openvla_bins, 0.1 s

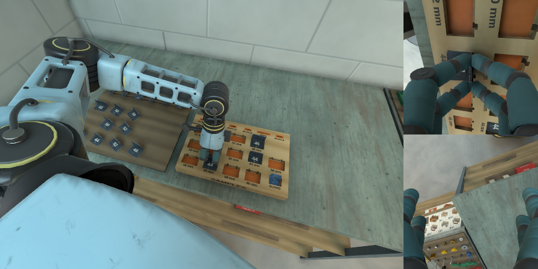R 465 207 195, 0 56 83, -81 -49 33, 112, tips 19 -66 131, 19 66 131, -19 66 131, -19 -66 131. L 32 72 609, 0 70 71, 27 -69 67, 0, tips 18 7 130, 19 -6 131, -19 -6 130, -19 6 130. Base. Head 36 56. Camera 601, 0 -56 -83

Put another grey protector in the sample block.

128 128 128 128 128 128 255 128 128 128 128 128 128 128 128 128 128 128 128 128 129 128 136 128 128 0 128 128 128 128 128 128 128 128 128 128 128 128 128 128 128 128 128
